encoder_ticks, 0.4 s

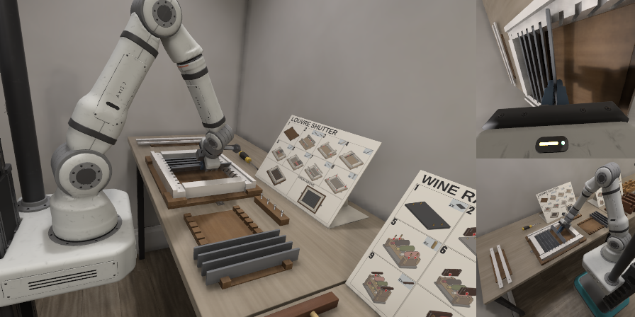R joints -13 22 131 75 45 -52, 441 243 67, 1 70 -71, 2 -71 -70, 5. Torso joints 429. Base. Camera 126 -706 445, 41 85 -32, 91 -41 9
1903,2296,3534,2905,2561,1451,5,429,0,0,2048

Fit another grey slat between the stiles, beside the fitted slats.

1902,2295,3540,2913,2560,1433,0,429,0,0,2048
